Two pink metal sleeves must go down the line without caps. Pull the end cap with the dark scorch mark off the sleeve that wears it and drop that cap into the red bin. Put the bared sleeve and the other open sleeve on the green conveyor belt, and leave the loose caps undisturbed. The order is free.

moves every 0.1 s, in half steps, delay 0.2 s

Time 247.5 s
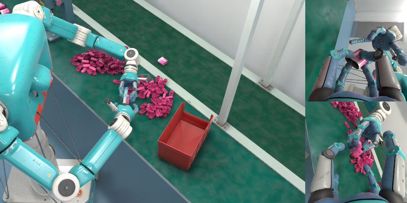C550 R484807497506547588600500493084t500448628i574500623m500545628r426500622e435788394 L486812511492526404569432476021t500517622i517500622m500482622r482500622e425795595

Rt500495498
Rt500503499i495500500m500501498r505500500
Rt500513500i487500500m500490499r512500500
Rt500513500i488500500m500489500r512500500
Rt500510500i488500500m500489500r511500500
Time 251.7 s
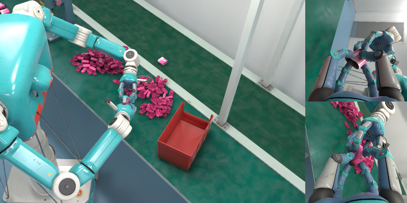C550 R483808498506547588600500493016t500486624i527500623m500515624r475500624e435788395 L485810507492526404569432476021t500517622i517500622m500482622r482500622e426795594

Rt500529480i463500477m500465471r538500474
Rt500530477i461500473m500462466r540500470
Rm500463466r539500471
Rm500463467r538500472
hold
Rm500464468
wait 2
R498492493 L498500508
R497490487 L499504512
L499502510
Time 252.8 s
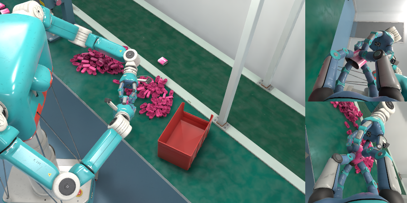C550 R483808498506547588600500493011t500488623i524500622m500513622r478500622e435788395 L485810507492526404569432476021t500517622i517500622m500482622r482500622e426795594

R498494499t500519485i480500486m500472475r523500483
Rt500494505i510500508m500506505r491500507
Rt500496505i508500508m500504505r493500507
R498496499t500498504i507500507m500503504r495500506
Rt500502502i501500503m500499502r500500503
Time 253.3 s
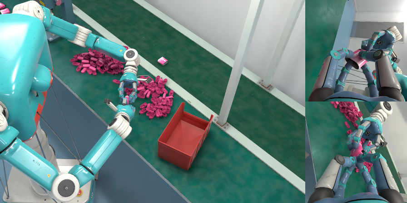C550 R483807497506547588600500493000t500495621i510500618m500506620r490500619e435788394 L485811509492526404569432476021t500516622i517500622m500482622r482500622e425795595

Rt500504501i496500501m500497501r503500501
Rt500501500i494500500r504500500
R499496498496504499500t500487500i502500500m500509500r496500500
R502496492490508497500t500486500
R503496488483514495500t500490499
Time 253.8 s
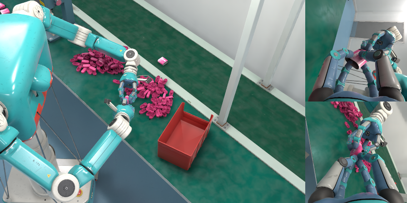C550 R483807496506547588600500493000t500495624i512500624m500507624r488500624e435788394 L485811509492526404569432476021t500516622i517500622m500482622r482500622e425795595

R502498484477518494500m500505500
R505498483473522491500
R507498483472524490500
R506496485473524493500
R506498487473524493500
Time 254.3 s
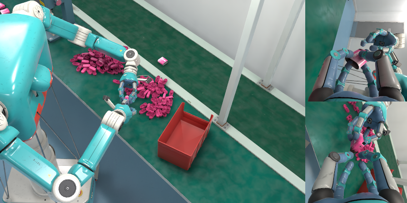C550 R485808492523562575597491478020t500483623i516500624m500516623r483500624e437783390 L485811509492526404569432476021t500516622i517500622m500482622r482500622e425795595

R505500489472524490500
R506502491472524490500
R508502494473524491500e521490530
R507504498473524493500
R508506502473522493500
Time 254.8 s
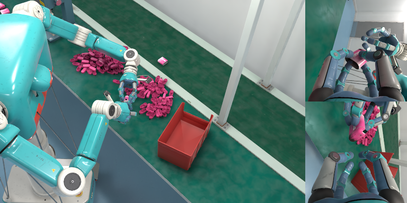C550 R488809488543576549589475461020t500483623i516500624m500516623r483500624e440782395 L485811509492526404569432476021t500516622i517500622m500482622r482500622e425795595

R507508504471522492500
R507508504471524492500
R507508506475522491500
R505506505479518492500
R503504503483514495500
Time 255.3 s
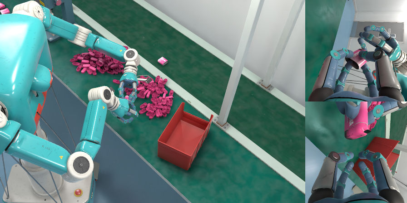C550 R491812488556581517576457451020t500483623i516500624m500516623r483500624e446779408 L485811509492526404569432476021t500516622i517500622m500482622r482500622e425795595

R502500501488508497500
R500498500
hold
hold
R498496501502500501500
R496494499508496502500
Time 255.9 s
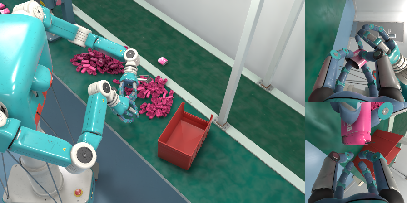C550 R492813488560580504570449450020t500483623i516500624m500516623r483500624e447778416 L485811509492526404569432476021t500516622i517500622m500482622r482500622e425795595

R493490496514490504500
R491488494519482505500 Li465499472r537499470
R491488494523478506500
R490488491527478509500e485502440
R489486493528478510500
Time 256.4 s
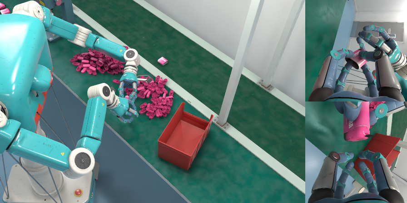C550 R491812488557580516575456451020t500483623i516500624m500516623r483500624e446780410 L485811509492526404569432476021t500516622i517500622m500482622r482500622e426795595

R491486495527476507500
R490490499527476507500
R491492502529476508500 Li465499472r537499470
R491494504528476510500 Li465499472r537499470
R492496508527476509500 Li465499472r537499470
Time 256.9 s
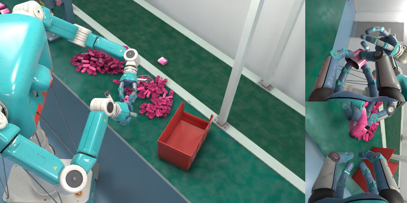C550 R488810488544577547588474460020t500483623i516500624m500517623r483500624e441781395 L485811509492526404569432476021t500516622i517500622m500482622r482500622e425795595

R493494511527476507500 Li465499472r537499470
R490496514527478507500 Li465499472r537499470
R492498514527478507500 Li465499472r537499470
R492500514527478509500 Li465499472r537499470
R492498514525478509500 Li465499472r537499470
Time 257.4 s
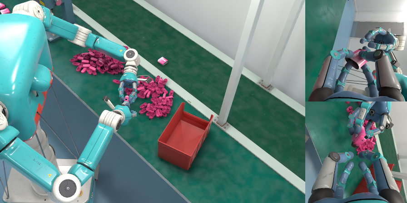C550 R485809491524563574597490476020t500483623i516500624m500517623r483500624e437782389 L485811509492526404569432476021t500516622i517500622m500482622r482500622e425795595

R492498512519482505500 Li465499472r537499470
R495498509515488504500 Li465499472r537499470
R497496505 Li465499472r537499470
Li465499472r537499470
Li465499472r537499470
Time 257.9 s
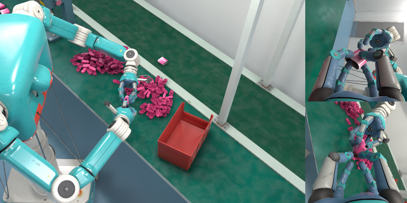C550 R483809494507547588600500492020t500483623i516500624m500517623r483500624e435786391 L485811509492526404569432476021t500516622i517500622m500482622r482500622e425795595

Li465499472r537499470
Ri501500500m500501500 Li465499472r537499470
Rt500492503i511500503m500508503r489500503 Li465499472r537499470
Rt500474506i538500504m500526505r462500504 Li465499472r537499470
Rt500456503i557500498m500544503r443500498 Li465498472r537499470
Rt500455497i567500484m500547497r433500483 Li465498472r537498470
Rt500469495m500535495 Li465498472r537498470
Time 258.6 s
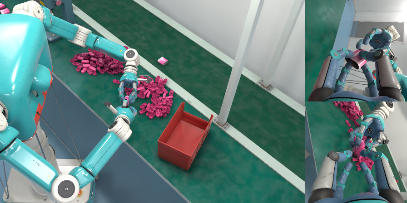C550 R483809495506547588600500493037t500475626i527500627m500524626r472500627e435786391 L485811509492526404569432476021t500516622i517500622m500482622r482500622e425795595

Rt500484496m500519495 Li465498472r537498470
Rt500493498i512500491r489500492 Li465498472r537498470
Rr495500496 Li465498472r537498470
Rt500504499m500497499 Li465498472r537498470
Rt500512500m500489500r499500499 Li465498472r537498470
